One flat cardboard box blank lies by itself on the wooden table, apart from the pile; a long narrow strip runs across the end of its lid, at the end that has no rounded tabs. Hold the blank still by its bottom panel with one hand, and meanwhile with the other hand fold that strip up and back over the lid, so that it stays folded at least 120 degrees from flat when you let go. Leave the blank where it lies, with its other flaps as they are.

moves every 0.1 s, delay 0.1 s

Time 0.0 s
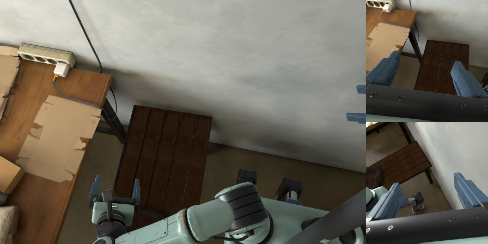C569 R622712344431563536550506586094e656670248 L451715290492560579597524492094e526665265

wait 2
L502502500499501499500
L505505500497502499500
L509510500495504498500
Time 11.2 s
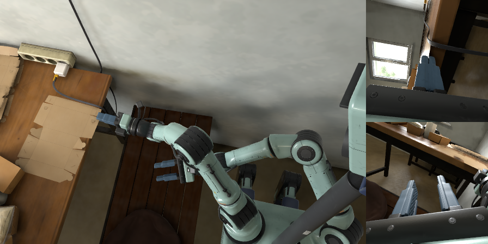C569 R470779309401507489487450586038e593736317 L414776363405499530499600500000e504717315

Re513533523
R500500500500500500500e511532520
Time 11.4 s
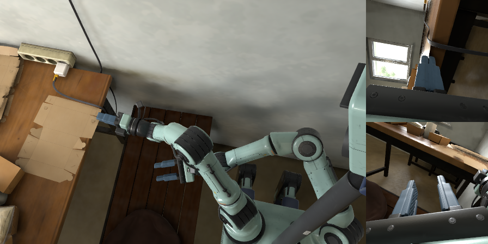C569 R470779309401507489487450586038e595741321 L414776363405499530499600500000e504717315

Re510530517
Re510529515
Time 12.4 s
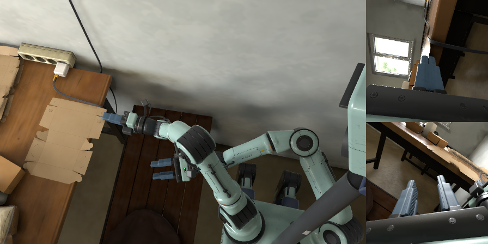C569 R467779310401507492489434574038e596752327 L421776363403499524499600500000e506716315

R484498508525503503500 L536501499499492499500
R484498508525503502500 L536501499499492499500
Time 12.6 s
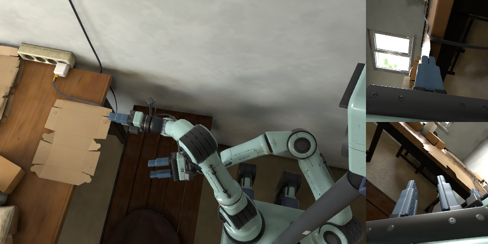C569 R464778312400506494492424565038e594751325 L427776363402499520499600500000e507715315

R484498508525502502500 L536500500500491499500
R484498508525502502500e483493487 L536500499500491499500
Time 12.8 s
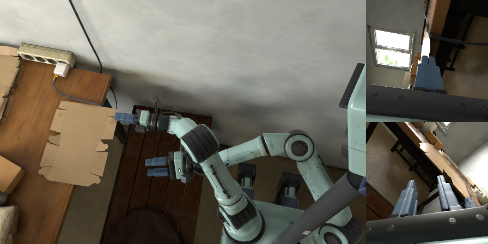C569 R462778313400506497493416554038e591748322 L432776363401500516500600500000e508715315

R484497508525502503500e483495487 L536500499500491500500e502501504
R484498507525503503500e482496487 L533500499500492500500e500502504
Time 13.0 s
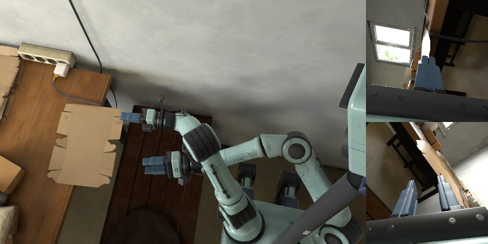C569 R459778314400505498495409542038e588747320 L438776362401500511500600500000e510714316

R484498507525503503500 L528500499500493500500e499503504
R484498507525503503500 L520500499e499502503
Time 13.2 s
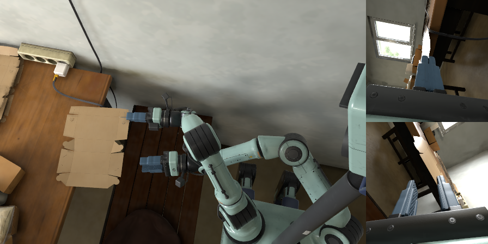C569 R457777315400504500496405530038e585746318 L443776362400500507500600500000e510715316

R484498508525503503500 L512500500
R477497507522502503500
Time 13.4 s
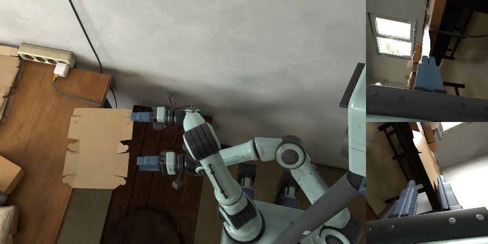C569 R454777317400502502498401517038e582746316 L447776362400500504500600500000e510715317

R461498504 L502500500
R447499502
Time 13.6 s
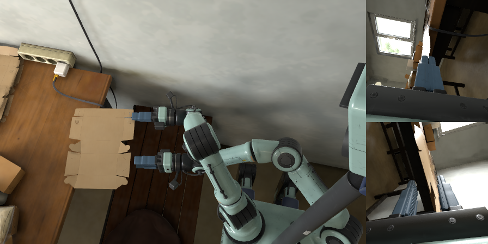C569 R451777318400500503500400504038e579746314 L447776362400500504500600500000e510715317

R440499500503500500500
R445500500e457556473
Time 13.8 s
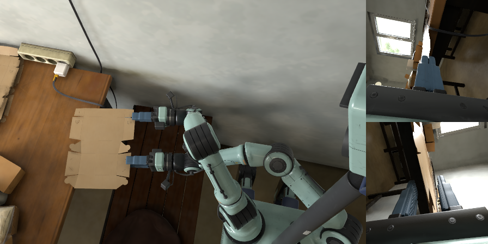C569 R442776318400500503500400500038e574750311 L447776362400500504500600500000e510715317

R457501502
R470503505
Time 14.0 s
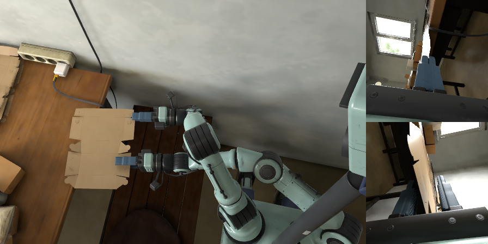C569 R433776317400499502500400499038e566758307 L447776362400500504500600500000e510715317

hold
R492502504
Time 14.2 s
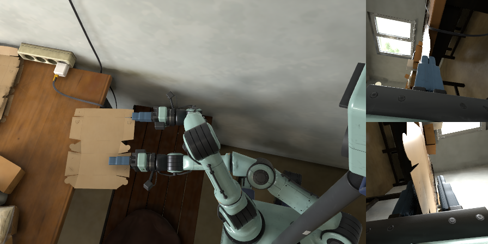C569 R429776318400500503500400499038e561766303 L447776362400500504500600500000e510715317

hold
R499501501499501500462
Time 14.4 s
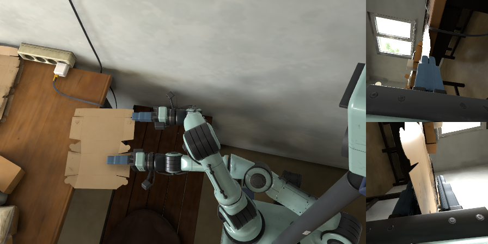C569 R428776319400500503500400500038e559767301 L447776362400500504500600500000e510715317

hold
hold
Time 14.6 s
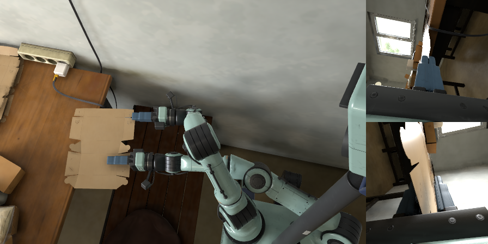C569 R428776319400500503500400500014e559768300 L447776362400500504500600500000e510715317

hold
hold
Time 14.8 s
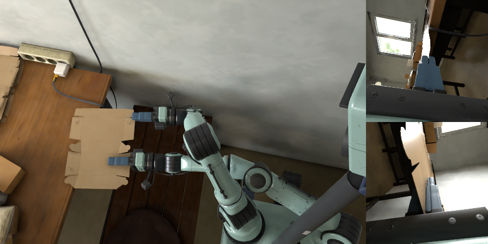C569 R428777319400500504500400500005e559768300 L447776362400500504500600500000e510715317

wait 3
R499499501
hold
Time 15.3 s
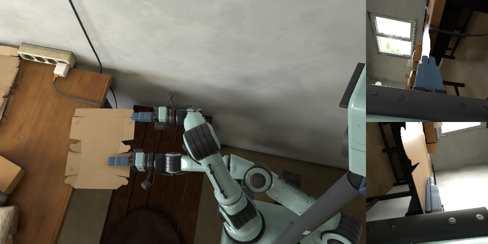C569 R428777319400500503500400500004e559768301 L447776362400500503500600500000e510715317

hold
R499500501
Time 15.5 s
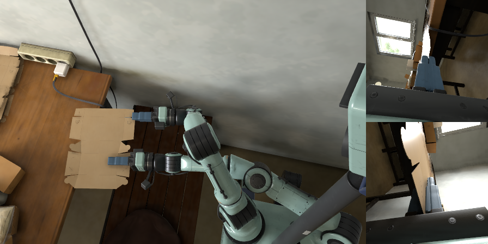C569 R428776319400500504500400500004e559768300 L447776362400500504500600500000e510715317

hold
hold
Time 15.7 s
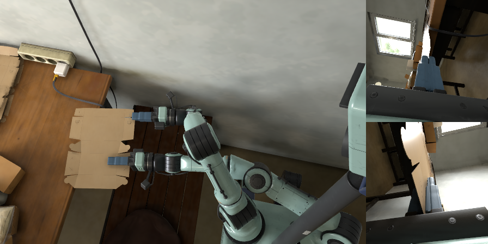C569 R427776319400500504500400500004e559768300 L447776362400500504500600500000e510715317

hold
L500500499500499500526
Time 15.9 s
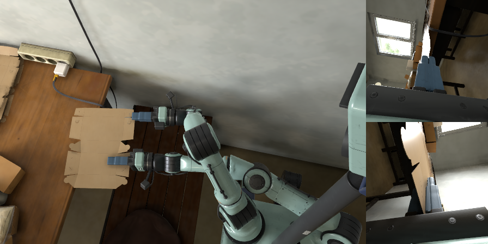C569 R427776319400500504500400500004e559768300 L447776362400500504500600500000e510715317

hold
L500500500
